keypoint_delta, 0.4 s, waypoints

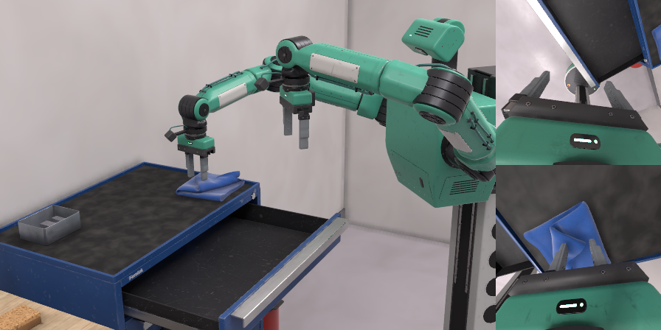R -171 688 1898, 0 100 1, -79 -1 62, 43. L 105 477 1569, 0 100 0, -25 0 97, 110. Camera 1702, -1 33 94, 100 3 0

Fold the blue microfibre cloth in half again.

R500518501492500503509501491 L500500500
